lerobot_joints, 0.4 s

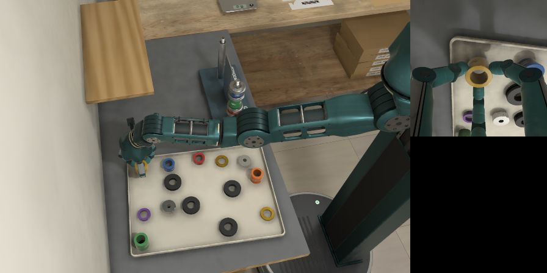R joints 13 65 29 -10 -55 -164, 716 -158 44, 0 0 -100, -90 43 0, 34, tips 0 -26 152, 23 13 152, -21 12 152. Torso joints 654. Base. Camera 645 484 1124, -12 -55 -83, -98 19 2
{"j1.pos": 12.5, "j2.pos": 64.8, "j3.pos": 28.7, "j4.pos": -10.2, "j5.pos": -54.7, "j6.pos": -164.5, "grip.pos": 23, "thumb_x.pos": 0.0, "thumb_y.pos": -26.0, "thumb_z.pos": 151.8, "index_x.pos": 22.6, "index_y.pos": 13.0, "index_z.pos": 151.8, "middle_x.pos": -21.3, "middle_y.pos": 12.3, "middle_z.pos": 152.0, "t1.pos": 653.8, "forward.pos": 0.0, "left.pos": 0.0, "turn_left.pos": 0.0}

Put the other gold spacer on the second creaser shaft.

{"j1.pos": 12.5, "j2.pos": 65.0, "j3.pos": 37.1, "j4.pos": -9.3, "j5.pos": -63.3, "j6.pos": -166.1, "grip.pos": 13, "thumb_x.pos": 0.0, "thumb_y.pos": -18.5, "thumb_z.pos": 149.1, "index_x.pos": 12.6, "index_y.pos": 7.6, "index_z.pos": 147.6, "middle_x.pos": -11.2, "middle_y.pos": 6.8, "middle_z.pos": 147.7, "t1.pos": 653.8, "forward.pos": 0.0, "left.pos": 0.0, "turn_left.pos": 0.0}
